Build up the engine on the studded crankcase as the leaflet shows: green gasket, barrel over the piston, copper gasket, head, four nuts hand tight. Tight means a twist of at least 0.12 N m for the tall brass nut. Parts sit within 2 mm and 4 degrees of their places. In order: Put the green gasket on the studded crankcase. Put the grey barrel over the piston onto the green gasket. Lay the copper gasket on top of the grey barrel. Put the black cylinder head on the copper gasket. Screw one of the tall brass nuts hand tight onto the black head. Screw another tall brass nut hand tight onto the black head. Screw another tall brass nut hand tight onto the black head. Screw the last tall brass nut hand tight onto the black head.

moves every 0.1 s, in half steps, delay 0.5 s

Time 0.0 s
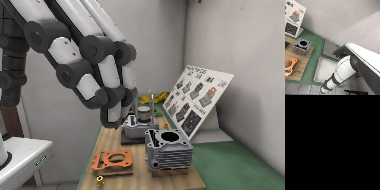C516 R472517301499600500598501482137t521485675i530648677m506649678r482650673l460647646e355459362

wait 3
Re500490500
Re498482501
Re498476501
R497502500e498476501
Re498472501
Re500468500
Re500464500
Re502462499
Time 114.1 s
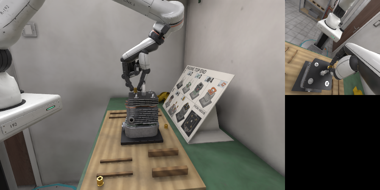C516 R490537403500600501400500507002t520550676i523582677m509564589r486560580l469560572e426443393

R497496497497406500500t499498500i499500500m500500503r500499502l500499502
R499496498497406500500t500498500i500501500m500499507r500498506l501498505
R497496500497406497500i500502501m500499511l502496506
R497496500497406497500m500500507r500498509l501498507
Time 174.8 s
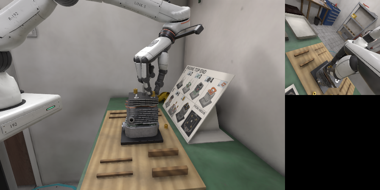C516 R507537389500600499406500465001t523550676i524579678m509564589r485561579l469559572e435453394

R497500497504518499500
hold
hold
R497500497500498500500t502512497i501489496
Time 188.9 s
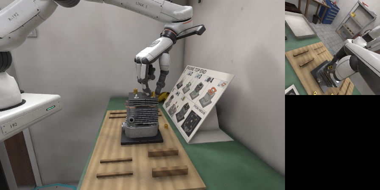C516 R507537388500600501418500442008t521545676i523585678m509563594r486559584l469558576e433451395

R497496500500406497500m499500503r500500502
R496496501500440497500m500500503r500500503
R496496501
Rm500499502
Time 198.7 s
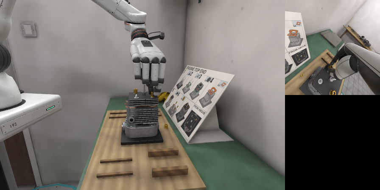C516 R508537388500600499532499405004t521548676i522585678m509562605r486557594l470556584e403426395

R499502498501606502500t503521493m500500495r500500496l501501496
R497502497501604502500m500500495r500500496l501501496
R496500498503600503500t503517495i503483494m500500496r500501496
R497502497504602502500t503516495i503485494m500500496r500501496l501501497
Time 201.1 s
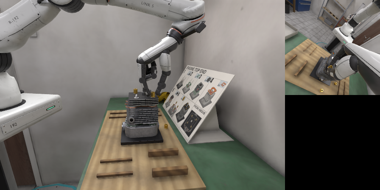C516 R508537388500600501404501473005t522547676i523585678m509563590r486559580l469560572e435454393

R499496498499400498500r500500504l501498504
R499496498500400497500m500500503r500500503l500500502
R496494501500410497500m500500503r500500503l501500502
R496494501499446496500m500500503r500500503l500500502
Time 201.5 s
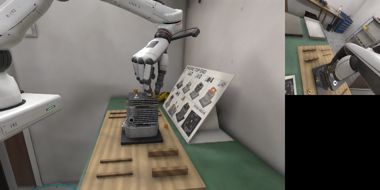C516 R508538388500600501440500420008t522545676i522587677m510563591r486559582l468559574e426444398

R497496500m500500503r500500503l500500502
Rm500500503r500500503l500500502
Rm500500503
Rt500505500i501496500m500501503r500500502l501499502
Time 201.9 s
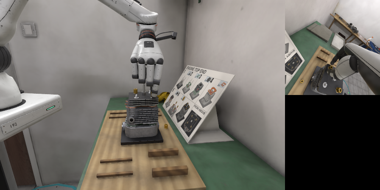C516 R508538388499600500519500402009t521545677i522589678m509562599r486557589l469557580e405427396

Rt500506499i500495499r500500501l501499501
R497498500500502500500t501516495i502485495m500500498r500500497l501499498
R497498500500508500500t500502499i500498499m500500501r499500500l500499500
R499498498500522500500t501510497i502491497m500500498r500500498l500500499
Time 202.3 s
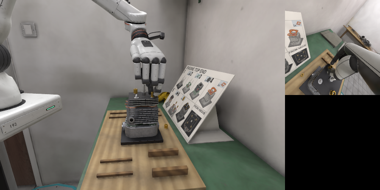C516 R508537388500600500533500406009t521545677i522588678m509561602r486557592l469557583e402426395

R497498497500556500500t502519494i503482494m500500496r500501496l500501497
R499498496500588500500t503531488i505471488r500500496l501501496
R499498498501600502500i505473489m500500495r500500496l501501496
R499498498501604502500t504528489i504476490m500500496r500501496l501501497
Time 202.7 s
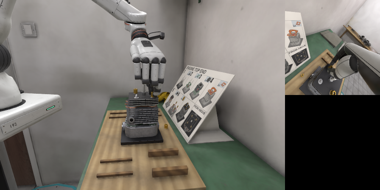C516 R508537388500600500532500405000t522551676i522583677m509562604r486557593l470556584e403426395

R497498497501602502500t505524491i503479492m500500496r500501496l501501497
R499500496501600502500t507521493i499481493m500500496r500501496l500501497
R496500498503602503500t507520494i502484494m500500496r500501496l500501497
R496500498504602502500t506517495i501486495m500500496r499501496l500501497
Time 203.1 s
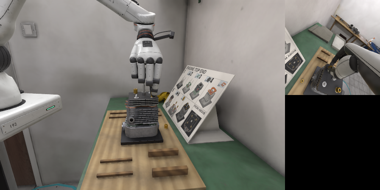C516 R508537388501600499494499400000t521551676i523581677m509562601r486557589l470556581e412432398

R497500497503604500500t504515496i500488496m500500496r499501497l500501497
R499500498503602500500t503512496i501491497m500501496r499502498
R499500498504592499500t503510497i501493498r500502498l500501498
R497500500504576499500t503508498i501494498m500501498
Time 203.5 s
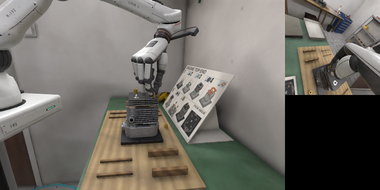C516 R508537388501600498419500441000t520552676i524581677m509562595r486558584l470558576e433451396

R496498498504544499500t502507498i500495498r500501499
hold
hold
R497500500502500499500t502510497i501493498
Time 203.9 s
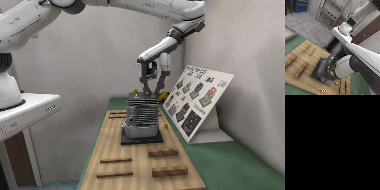C516 R508537388500600498400500505000t522552676i523581678m509563591r486559581l469559573e439459389

Rt502513496i502490497
Rt502514496i502489497
R497498500500498500500t501510497i501492498
R497498500500486500500t500503499i500498499
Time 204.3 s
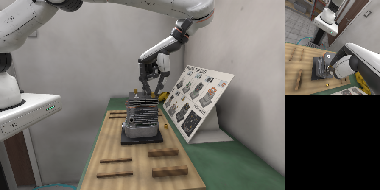C516 R508537389499600500408500540001t522551676i523582677m509564589r486561579l469560572e438457383

R496500498500468500500t500499500i500501500
R496500498500444500500t500498500i500502500
R499500498500424500500t500498500i500502500
R497500500497412500500t500498500i499502500
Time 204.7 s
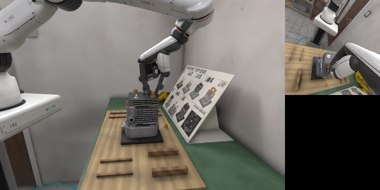C516 R508537389500600500408500540000t522551676i523581677m509564589r486561579l469560572e438457383

R497498500497404500500t500498500i499502500
R497496500497400500500
R497496497497400500500t500498500m500500503r500499502l500499502
R497496497497400500500t499498500i500501500m500498510r500495505l501496504
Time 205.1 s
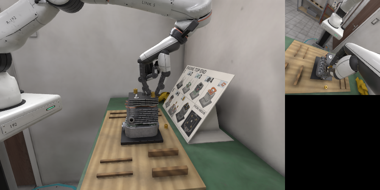C516 R508537388500600501400500510004t523549677i523584678m509564589r486561579l469560572e439458388

R499494498496400498500i500501500m500499507r500497509l500498506
R498494501496400498500i500501500m500497507r500499505l502497505
R497494500497400497500m499498506r500500504l501499507
R499496498499402498500r500500506l501499506
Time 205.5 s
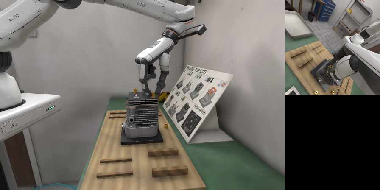C516 R508538388500600501413501450007t523547677i522586678m509564589r486561579l469560572e433451395

R497496500500408497500r500500506l500500505
R497496503500442497500m500501503r500500503
Rr500500502
hold
